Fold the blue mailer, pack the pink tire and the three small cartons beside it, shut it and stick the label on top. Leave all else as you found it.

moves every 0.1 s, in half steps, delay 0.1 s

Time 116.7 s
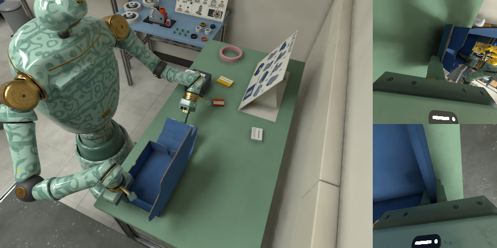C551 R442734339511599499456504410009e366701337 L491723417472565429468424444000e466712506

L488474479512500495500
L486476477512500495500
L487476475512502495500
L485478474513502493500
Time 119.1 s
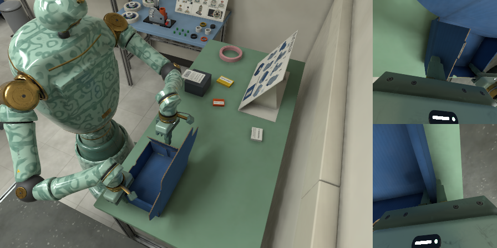C551 R442734339511599499456504410009e367701336 L478713390494597476454476414000e483685467

hold
hold
L500500500498500499540
L501502503500500500540
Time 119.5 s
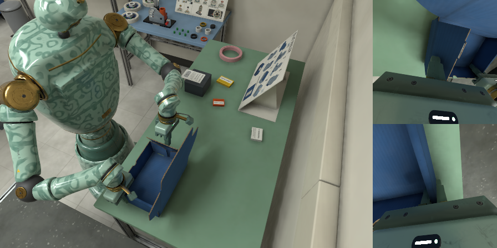C551 R442734339511599499456504410009e367701336 L478713389495597477454477414000e483684465

L502504507503500499540
L501506509505500497534
L502510507505500497500
R499500502500498500500 L501510504505500497500
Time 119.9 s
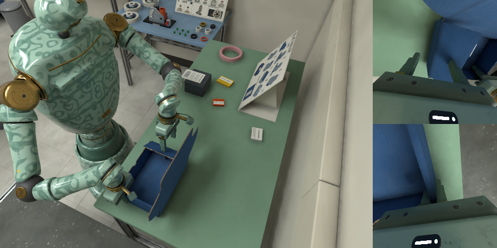C551 R442734339511599499456504410009e367701336 L479714391496598480454480414073e483684466

L501512504507500498500
L501514503508500496500
L500512500506500495500
L500512500505500497500
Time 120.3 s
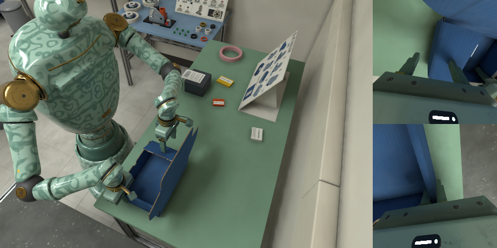C551 R442734339511599499456504410009e367701336 L479716391498599484453485413074e483684465

L500512500507500498500
L500512500508500496500
L501512498506500495500
L500512500505500497500
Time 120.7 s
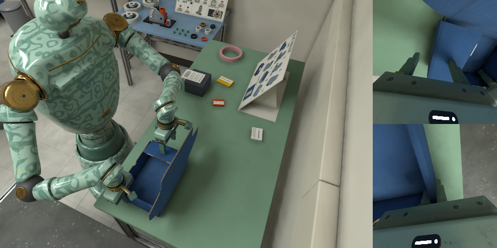C551 R442734339511599499456504410009e367701336 L479718391500599488453489412074e482683463

L500512500505500497500
L500512500505500497500
L500512500505500497500
L499512502
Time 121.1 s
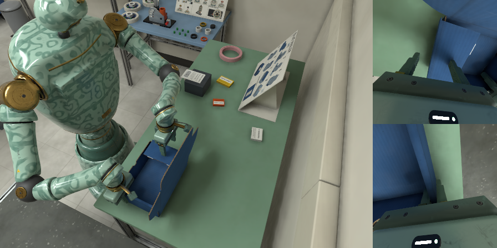C551 R442734339511599499456504410009e367701336 L479721391501600491453492412074e481684462

L499512502503500499500e490510497
L499514502503500499500
L499514502
L499518502503500499500
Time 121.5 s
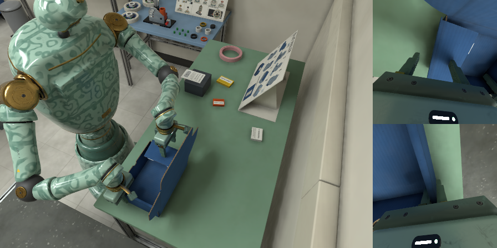C551 R442734339511599499456504410009e367701337 L479723390502600492453494412074e480685461

L499518502
L501518503
L501518503503500499500
L501516503
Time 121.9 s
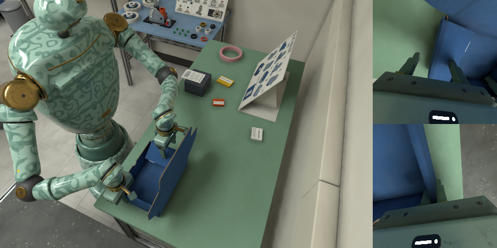C551 R442734339511599499456504410009e367701337 L479726390502600492453494412074e479686461

L499514502503500499500
L499512502
L500512500
L502514501
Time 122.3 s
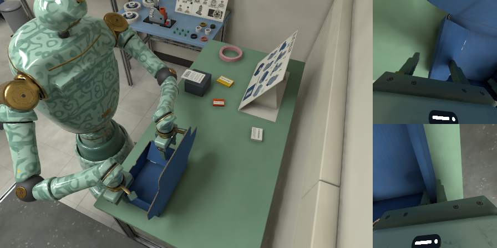C551 R442734339511599499456504410009e367701337 L479728391502600493453495412074e478687461

L501514503
L501514503
L501512503
L501512503
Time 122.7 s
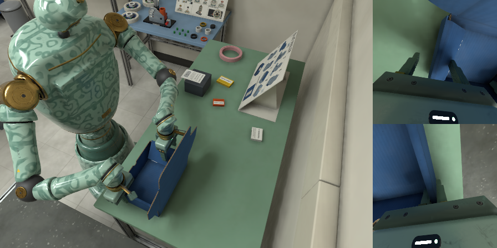C551 R442734339511599499456504410009e367701337 L479731391502600494453495412074e477689461

L501512503
L501512503
L501512504
L501512504
